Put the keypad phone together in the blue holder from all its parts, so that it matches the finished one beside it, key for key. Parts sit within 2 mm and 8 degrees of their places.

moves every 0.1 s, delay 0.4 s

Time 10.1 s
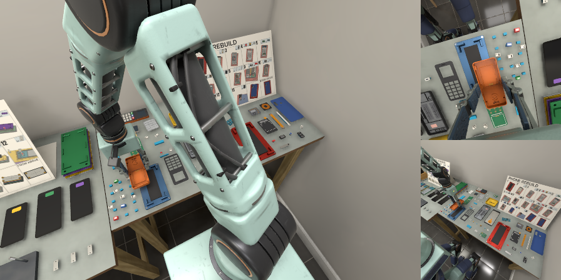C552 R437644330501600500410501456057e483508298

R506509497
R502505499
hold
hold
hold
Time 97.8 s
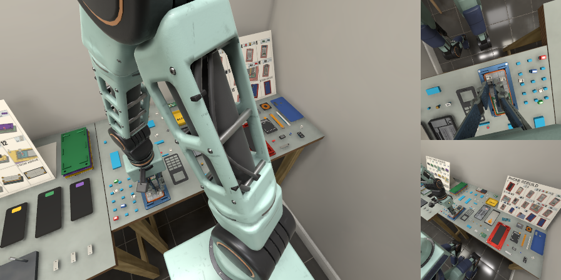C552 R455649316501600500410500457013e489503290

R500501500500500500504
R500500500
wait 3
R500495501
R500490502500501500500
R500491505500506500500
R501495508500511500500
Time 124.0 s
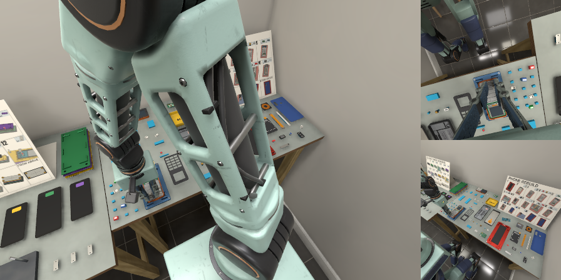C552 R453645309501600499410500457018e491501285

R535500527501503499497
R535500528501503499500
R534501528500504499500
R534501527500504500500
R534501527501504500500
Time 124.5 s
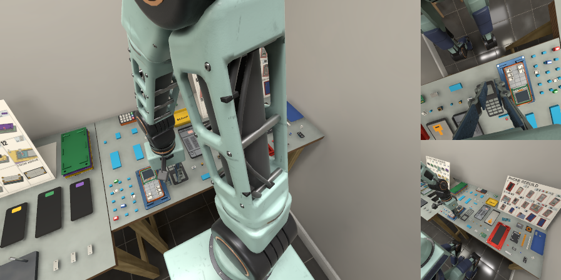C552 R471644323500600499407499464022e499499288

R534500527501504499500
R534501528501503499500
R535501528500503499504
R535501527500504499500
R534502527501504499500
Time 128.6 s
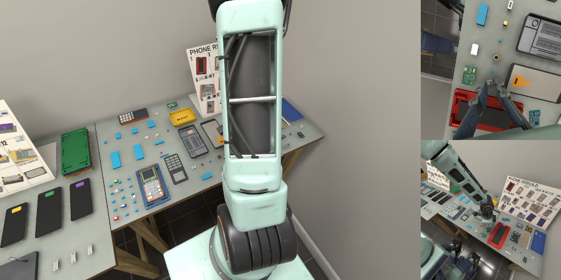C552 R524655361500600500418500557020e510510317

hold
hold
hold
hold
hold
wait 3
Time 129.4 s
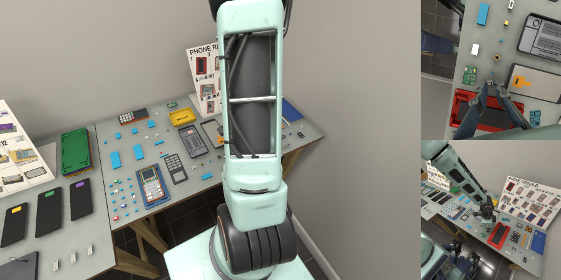C552 R524655361500600500418500557019e511510317

R500493500
R499485500
R495478498500498500500
R490477494500496500500
R477485487500491500500
R466495480499487499500
R461500477499485499500
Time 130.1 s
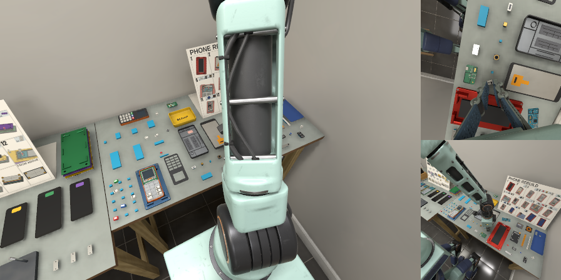C552 R524652361499600500418500557013e510509315

R460501476500484500500
R460501476500484501500
R460500476499485501500
R460500476499485501500
R459501477500484500500
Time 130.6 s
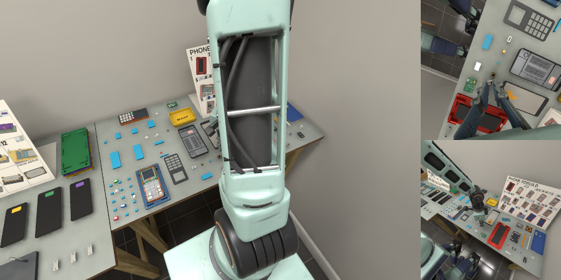C552 R511646353501600500409501541013e506503304

R460501477500485500500
R460500477499485501500
R460499477499485501500
R460499477499484501500
R460500477500484501500
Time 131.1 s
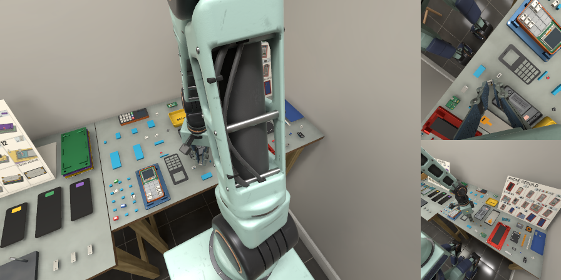C552 R489646340501600500401501512013e500501296

R460500477500485500500
R460500477500485500500
R460501477499485501500
R465501479499486501500
R473502483499489501500
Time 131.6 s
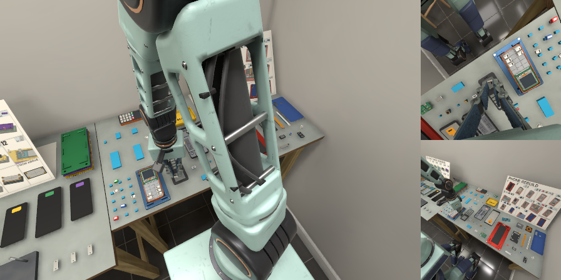C552 R467646327501600500401501483013e494501291

R484505490500494501500
R493508497
R498506500
hold
hold
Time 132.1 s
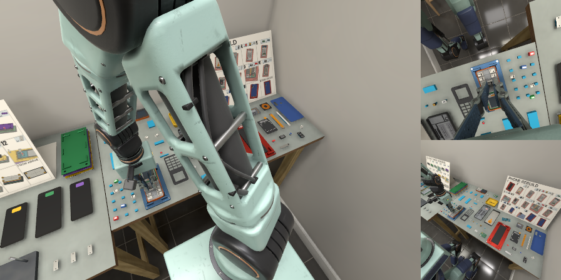C552 R448646316501600500409501459013e487503288

hold
R500501500
hold
R500501500
R500501501
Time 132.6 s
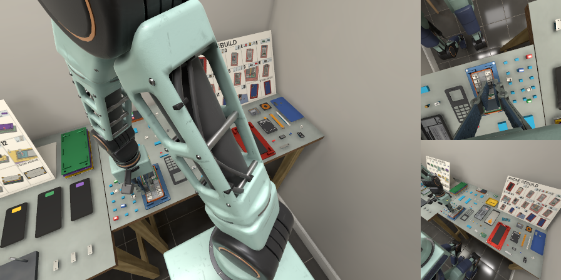C552 R446649315500600500410500457013e484504289

R500502501
hold
hold
hold
hold
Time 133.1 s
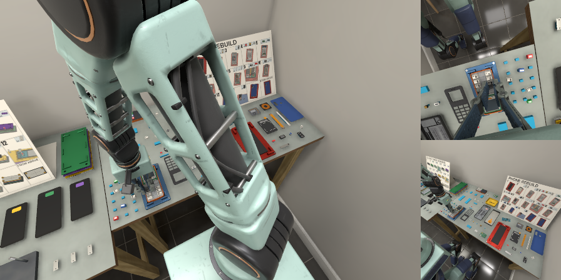C552 R446649315500600500410500457013e484504289

hold
hold
R500501499
hold
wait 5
R500500500500499500514
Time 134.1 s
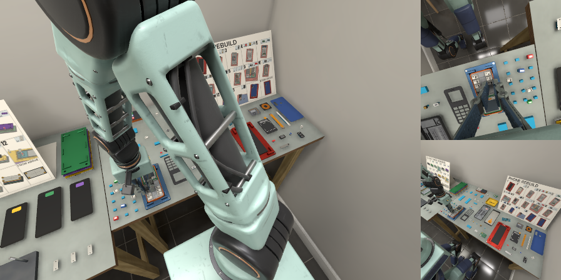C552 R446650315500600500410500457013e483504289

R500500500500499500504
hold
hold
hold
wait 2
R500495501
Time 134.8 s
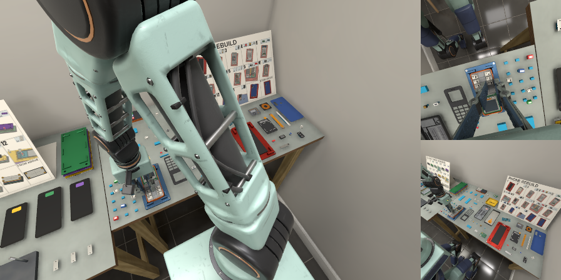C552 R446649315500600500410500456018e484504289

R500490503500501500500
R497490512500505500500
R494494522500510499500
R493499531500513499500
R492500536500515500500
R492500537500515500500
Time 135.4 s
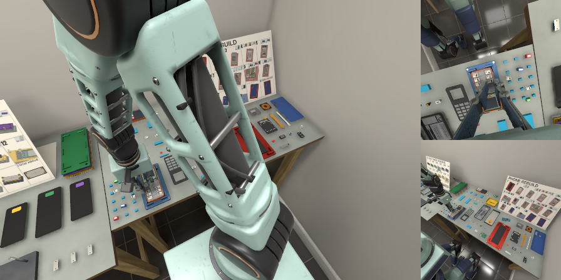C552 R446647316500600500409500458018e485504288

R491500538500516500505
R491501538501516501500
R492502538501515501500
R493501537500515500497
R493501538500515500500
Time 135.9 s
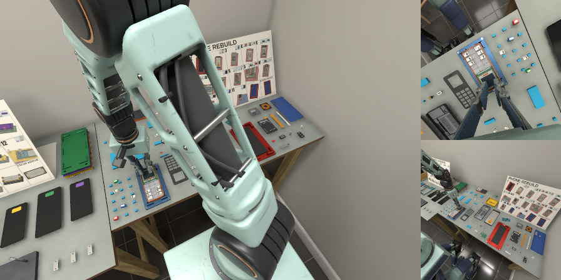C552 R442646334501600499402501482018e481507295

R492501537501515500500
R492501537501515500500
R491500537501516500500
R492501537501516500500
R492501537501515501500
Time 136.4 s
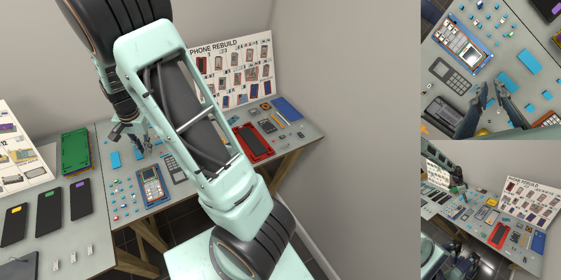C552 R438646355501600499401501512019e476514304

R492503535501514501504
R494511523501510500500
R496519510
R499519503
R500513501500500501500
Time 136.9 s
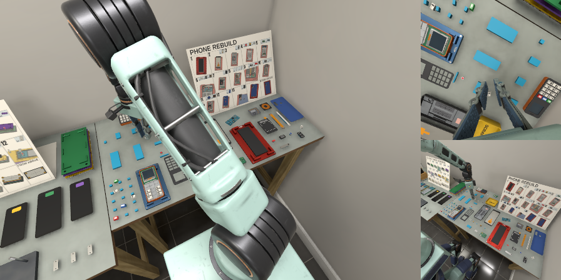C552 R433647375500600499408501540019e470524313

R500507500
hold
R500500499501500500497
hold
R500500500500500500500
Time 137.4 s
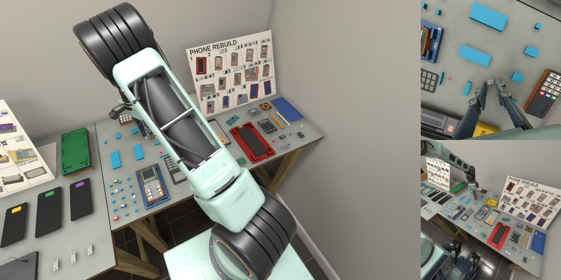C552 R432655379500600499411501546023e466532318

hold
R500500500
hold
hold
hold
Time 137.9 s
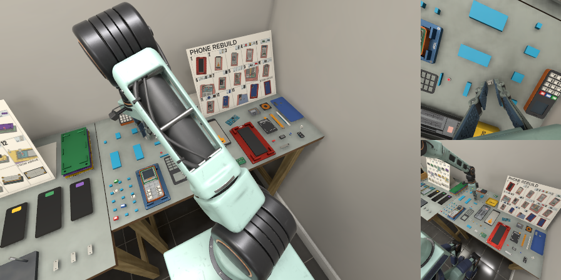C552 R432655379500600499411500546020e466532318

hold
R500501500500500500489
hold
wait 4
R500493500
R500486500
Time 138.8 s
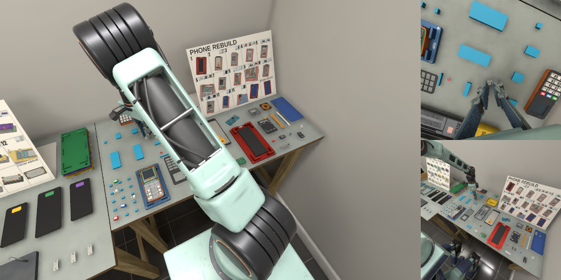C552 R432655379500600499411500546013e466532318

R501479497500499500500
R502477492500497500500
R504484481500492500500
R506494470499487499500
R507499465499485499500
R507500464500484500500
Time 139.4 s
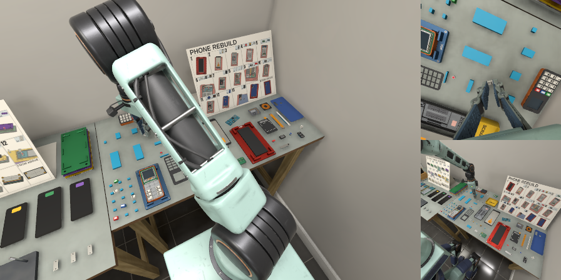C552 R432648378500600500410500545013e468529317

R508500464500484500500
R508500465499484499500
R507500465499485499500
R507501464499485500500
R508500464500485500500
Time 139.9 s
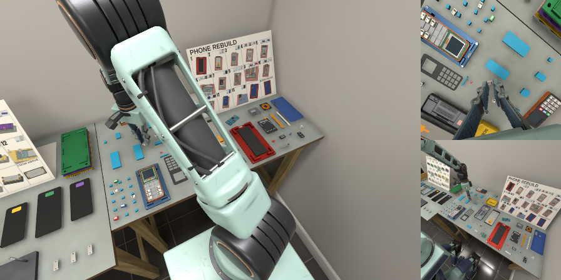C552 R435646362500600500402500521013e473519308

R508499464500485500500
R507499464499484500500
R507500465499485499500
R508500465499485499500
R508500464500485500500
